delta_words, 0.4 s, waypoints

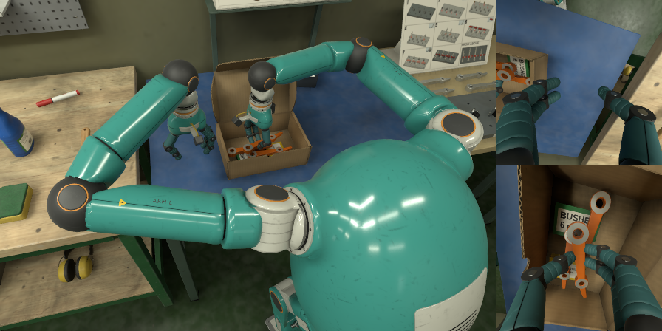R 47 692 647, 0 100 0, -52 0 86, 10, tips 0 -13 145, 12 14 147, -12 14 146. L -133 617 542, -2 100 5, -90 0 -43, 56, tips 0 37 145, 12 -36 147, -12 -37 147. Base. Camera 1608, 2 78 63, 100 -3 0

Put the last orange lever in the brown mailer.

R down 10 away 1 tipleft 1 close 10t500524488i500478490m500480491 L up 1 ccw 1 open 1t500500500i500500500m500500500 B499501500
